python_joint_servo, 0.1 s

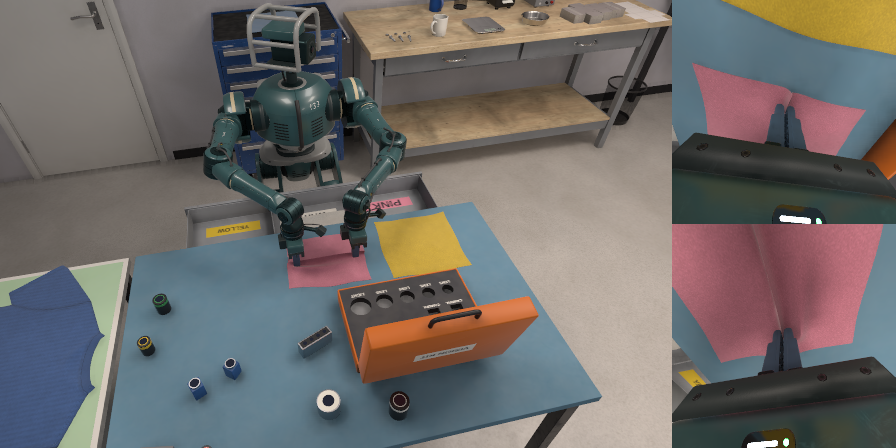R joints 96 14 -104 57 -79 82 -46, 589 -97 814, 1 0 -100, 100 -2 1, 2. L joints 88 12 -89 54 88 -90 -50, 594 90 814, 0 0 -100, 100 -2 0, 2. Torso joints 256. Base. Camera 1538 -152 1857, -71 14 -69, 21 98 -3
right.servo_j([1.669, 0.238, -1.812, 1.003, -1.378, 1.438, -0.810])
right.gripper.move(0.002)
left.servo_j([1.543, 0.213, -1.549, 0.941, 1.541, -1.563, -0.868])
left.gripper.move(0.002)
torso.move(0.256)
base.move(0.000, 0.000, 0.000)

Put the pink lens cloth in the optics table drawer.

right.servo_j([1.686, 0.241, -1.805, 1.005, -1.371, 1.457, -0.808])
right.gripper.move(0.001)
left.servo_j([1.556, 0.214, -1.541, 0.944, 1.545, -1.581, -0.866])
left.gripper.move(0.000)
